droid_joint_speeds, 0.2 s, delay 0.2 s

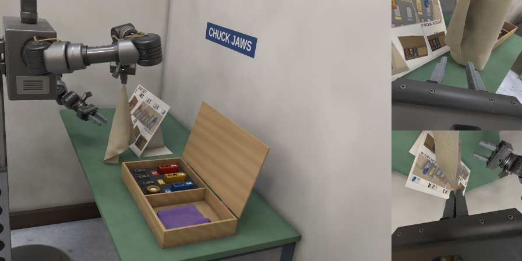R joints 101 26 -85 129 -63 -8 128, 449 -14 399, 24 54 -81, -92 40 0, 2. L joints 33 54 -102 124 33 -16 -146, 388 130 145, 61 -71 -34, -76 -65 0, 40. Torso joints 922. Base. Camera -77 -1770 880, 44 83 -35, 90 -43 12

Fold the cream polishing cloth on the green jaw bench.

[0.00, 0.00, 0.00, 0.00, 0.00, 0.00, 0.00, 1.00, -0.13, -0.25, 0.08, -0.17, 0.21, -0.06, -0.12, 0.63, 0.000, 0.000, 0.000, 0.00]
